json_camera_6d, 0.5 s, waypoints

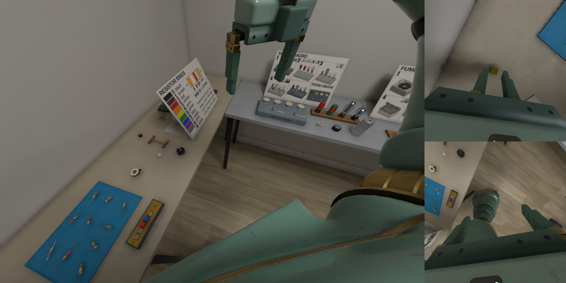R 91 -124 288, 0 64 77, 91 -32 26, 110. L -668 448 362, 0 55 84, 100 -3 3, 29. Base. Camera 604, 0 -64 -77
{"right": {"position": [0.091, -0.124, 0.288], "rotation": [-0.414, -0.698, 0.585, 0.910, -0.318, 0.264], "gripper": 0.110}, "left": {"position": [-0.668, 0.448, 0.362], "rotation": [-0.044, -0.837, 0.546, 0.999, -0.035, 0.028], "gripper": 0.029}, "base": [0.000, 0.000, 0.000]}

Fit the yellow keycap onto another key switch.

{"right": {"position": [0.091, -0.124, 0.288], "rotation": [-0.413, -0.699, 0.583, 0.911, -0.317, 0.264], "gripper": 0.110}, "left": {"position": [-0.668, 0.466, 0.383], "rotation": [-0.027, -0.837, 0.547, 1.000, -0.021, 0.016], "gripper": 0.022}, "base": [0.000, 0.000, 0.000]}
